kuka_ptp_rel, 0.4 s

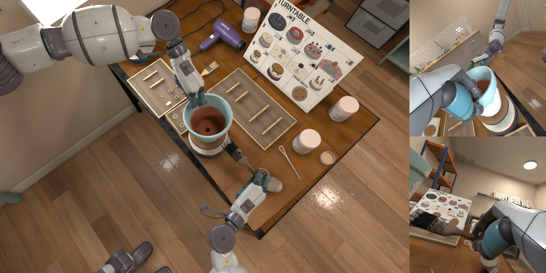R joints 45 35 -59 106 -41 -53 102, 739 -60 855, 70 22 -68, 72 -18 68, 6, tips 22 49 151, 33 76 155, 9 76 154. L joints 98 52 -87 77 -51 71 99, 741 274 996, -1 -14 -99, 9 99 -14, 0, tips 22 -48 152, 34 -66 154, 8 -67 154. Torso joints 507. Base. Camera 513 -40 1695, 22 26 -94, 73 -68 -1

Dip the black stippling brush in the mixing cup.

R: PTP_REL {A1 0.08, A2 -0.91, A3 -0.05, A4 -0.06, A5 0.04, A6 -0.51, A7 -0.76}
R: GRIP(0.0)
L: PTP_REL {A1 -0.07, A2 0.08, A3 0.01, A4 0.06, A5 0.03, A6 -0.03, A7 -0.07}
